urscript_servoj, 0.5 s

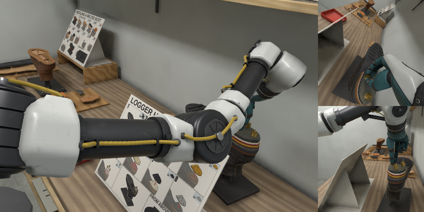R joints 53 52 52 64 -95 -56, 492 -596 245, 0 0 -100, 84 54 0, 9, tips 15 34 124, 24 58 125, 6 58 125, -10 42 58, -22 41 52. Torso joints 405. Base. Camera -267 -396 658, 90 4 -44, 7 -100 4
servoj([0.9249, 0.9111, 0.9114, 1.1230, -1.6512, -0.9852])
rq_move(231)
set_thumb([0.015, 0.034, 0.124])
set_index([0.024, 0.058, 0.125])
set_middle([0.006, 0.058, 0.125])
set_ring([-0.010, 0.042, 0.058])
set_little([-0.022, 0.041, 0.052])
set_torso([0.405])
set_base([0.000, 0.000, 0.0000])

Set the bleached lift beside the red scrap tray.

servoj([0.9249, 0.9099, 0.9077, 1.1226, -1.6496, -0.9874])
rq_move(179)
set_thumb([0.015, 0.024, 0.125])
set_index([0.024, 0.066, 0.125])
set_middle([0.006, 0.068, 0.126])
set_ring([-0.010, 0.041, 0.060])
set_little([-0.022, 0.040, 0.054])
